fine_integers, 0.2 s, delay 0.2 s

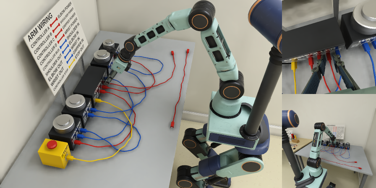R 632 -36 56, 50 1 -87, 1 -100 -1, 25. Base. Camera 188 1059 1055, 17 -71 -68, -97 -24 0
63211,-3638,5576,-30291,-89,-8056,2490,0,0,0

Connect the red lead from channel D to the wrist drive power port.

61841,-3918,6910,-30479,899,-8120,2492,0,0,0
